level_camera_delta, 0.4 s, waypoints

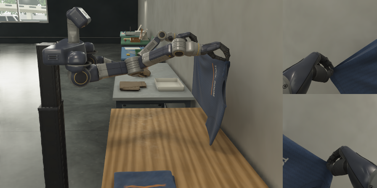R 405 227 1404, 73 68 5, 68 -73 5, 0, tips 16 46 122, 18 61 126, 4 57 125, -12 52 122, -27 53 109. L 366 226 2008, 74 68 5, -67 74 -5, 0, tips 17 -45 122, 22 -60 126, 4 -58 125, -12 -53 122, -27 -54 109. Base. Camera 1572, 0 28 96, 100 -1 0

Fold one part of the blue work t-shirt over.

R504491501500500498501t503521489i501480492m500491496r500500500l500500500 L503491501501500499500t502480490i498518493m500507496r500500500l500500500 B500500500
